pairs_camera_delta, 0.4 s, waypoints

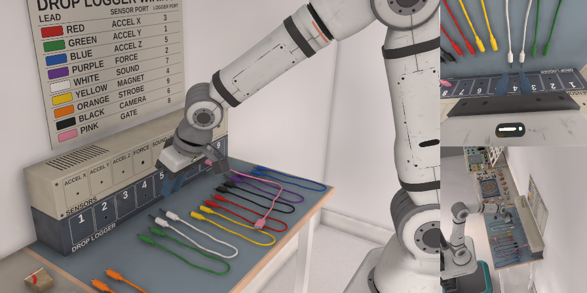R -105 90 907, -34 74 59, -59 32 -74, 23. Camera 1340, 0 -92 -39

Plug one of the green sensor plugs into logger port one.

position x=-26 y=+45 z=-36 rotation rx=-0.4 ry=-0.5 rz=+0.2
